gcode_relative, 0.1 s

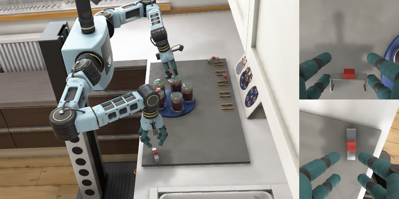R 327 -384 82, 0 0 -100, -97 -24 -1, 25, tips 19 -21 131, 19 21 131, -19 21 131, -19 -21 131. L 398 125 77, 22 3 -97, 11 -99 0, 50, tips 18 33 131, 19 -33 131, -19 -35 131, -19 35 131. Base. Camera 456 -1433 1064, -10 80 -59, 99 5 -9

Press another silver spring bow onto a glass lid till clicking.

T1 G91 G1 X0.0 Y0.0 Z0.0 A0.0 B0.0 C0.0 S25.4
T2 G91 G1 X-1.0 Y0.5 Z1.2 A0.4 B-3.7 C1.2 S50.2
T2 M100 (middle) 0.0 1.1 0.0
T2 M100 (ring) 0.0 -1.1 0.0
